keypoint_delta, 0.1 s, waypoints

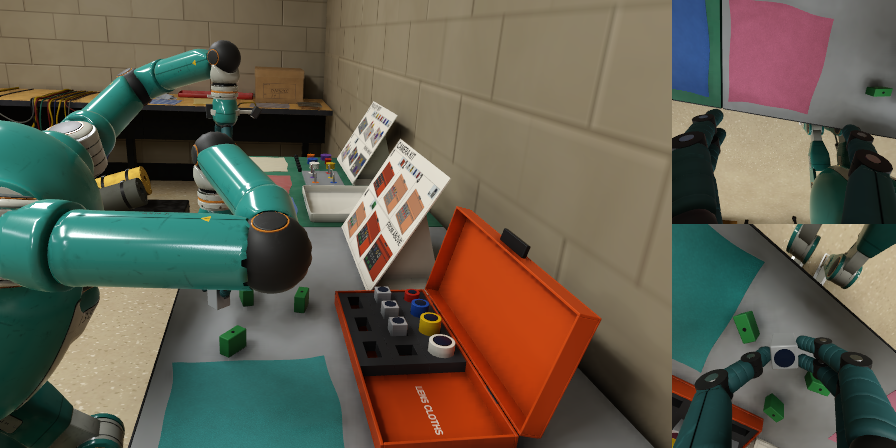R -187 420 824, -1 100 -1, -74 0 68, 25, tips 0 -21 145, 12 21 146, -12 21 146. L -246 287 1199, -1 100 0, 27 0 -96, 126, tips 0 75 145, 12 -74 147, -12 -74 147. Base. Camera 518, 2 34 94, 100 -5 0

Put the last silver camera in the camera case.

R550500490488500509512500491t500507498i500495498m500495499 L498500500503499501503500501 B500500500
